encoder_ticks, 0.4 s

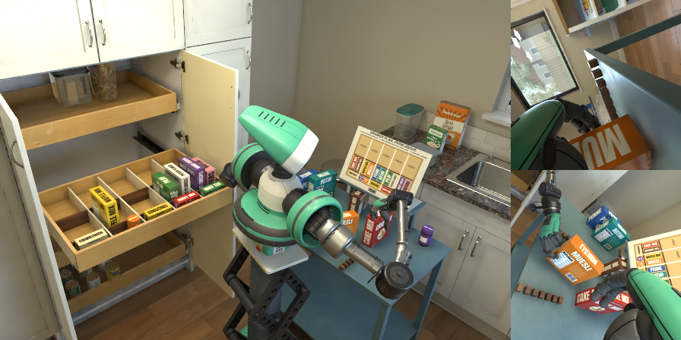R joints 42 65 -29 126 93 -75 -36, 391 -172 1141, 21 -4 -98, 16 99 -1, 61, tips 15 9 124, 23 85 126, 6 85 126, -10 40 66, -21 39 59. L joints 1 56 -53 106 39 13 -82, 389 124 861, 93 -15 -34, 15 99 0, 46, tips 15 -17 124, 24 -79 125, 7 -79 125, -10 -43 56, -22 -42 51. Torso joints 379. Base. Camera -754 -1065 2153, 45 74 -50, 87 -50 4
2522,2791,1714,3480,3103,1198,1640,61,15,9,124,23,85,126,6,85,126,-10,40,66,-21,39,59,2061,2687,1445,3255,2495,2198,1117,46,15,-17,124,24,-79,125,7,-79,125,-10,-43,56,-22,-42,51,379,0,0,2048

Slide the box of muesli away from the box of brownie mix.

2522,2792,1715,3481,3104,1199,1640,61,15,9,124,23,85,126,6,84,126,-10,40,66,-21,39,59,2265,2774,1216,3221,2412,2305,1270,32,18,-59,108,22,-56,120,5,-56,118,-10,-43,56,-22,-42,51,379,0,0,2048
